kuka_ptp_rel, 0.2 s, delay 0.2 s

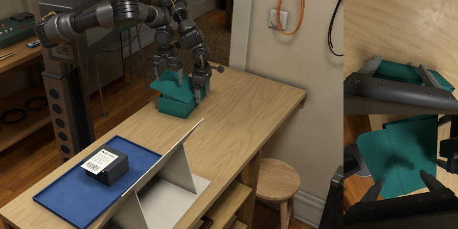R joints 113 1 -116 102 -62 12 102, 496 -30 976, 10 -1 -99, 99 -4 10, 100. L joints 99 -12 -129 52 -59 27 -23, 642 15 905, 8 0 -100, -4 -100 0, 100. Torso joints 735. Base. Camera 1173 -1489 1879, -34 75 -56, 91 41 -1

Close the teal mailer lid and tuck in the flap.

R: PTP_REL {A1 -1.12, A2 -0.03, A3 -0.38, A4 -0.42, A5 0.29, A6 -0.31, A7 -0.33}
R: GRIP(100.2)
L: PTP_REL {A1 0.13, A2 0.44, A3 0.44, A4 1.04, A5 -0.06, A6 -0.63, A7 0.37}
